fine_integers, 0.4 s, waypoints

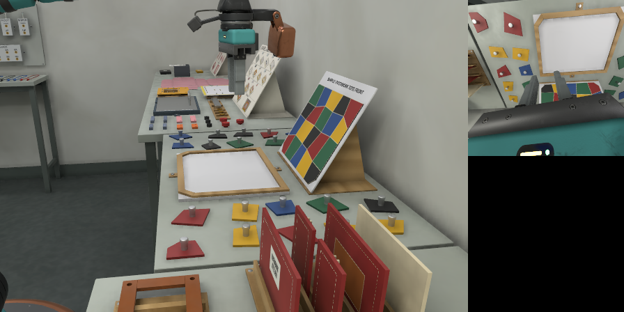R 599 260 243, 0 0 -100, -45 89 0, 32. Camera 744 -624 383, -16 94 -31, 99 17 -1
59948,25993,24261,-7262,30552,-30,3191

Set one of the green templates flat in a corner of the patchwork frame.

59933,38155,20261,-18341,25486,74,3191
